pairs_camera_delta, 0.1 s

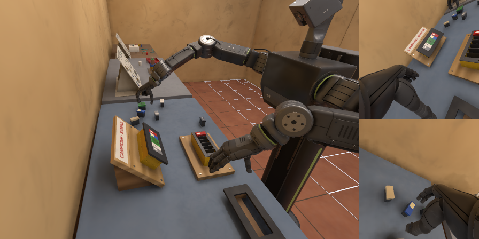R -183 -96 999, -3 86 50, -97 -15 20, 57, tips 13 5 104, 20 74 106, 5 74 105, -8 34 55, -18 33 50. L 139 130 511, -4 86 51, 99 11 -11, 81, tips 13 10 103, 18 -89 104, 3 -90 105, -11 -90 102, -24 -88 86. Base. Camera 539, 4 -86 -51

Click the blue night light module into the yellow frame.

R: position x=-25 y=+12 z=+21 rotation rx=+0.0 ry=+2.1 rz=+2.3 grip=+1 thumb thumb_x=+0 thumb_y=-1 thumb_z=+1 index index_x=+0 index_y=+0 index_z=+0 middle middle_x=+0 middle_y=+0 middle_z=+0 ring ring_x=+0 ring_y=+0 ring_z=+0 little little_x=+0 little_y=+0 little_z=+0 | L: position x=+0 y=+0 z=+0 | base forward=+0 left=+0 turn_left=+0.0
